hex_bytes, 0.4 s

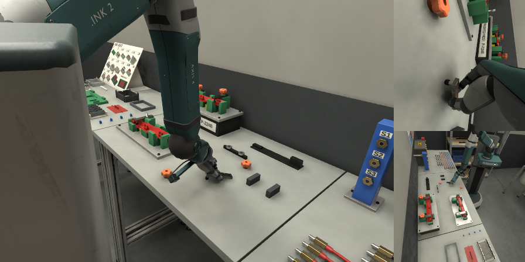R 78 439 648, 62 78 10, -16 0 99, 6, tips 15 31 124, 15 61 125, 6 44 66. Base. Camera 445, 1 42 91, 100 -3 0

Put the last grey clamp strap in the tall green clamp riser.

7A580278F800800800FFF8008008008008008008018017E2800800800
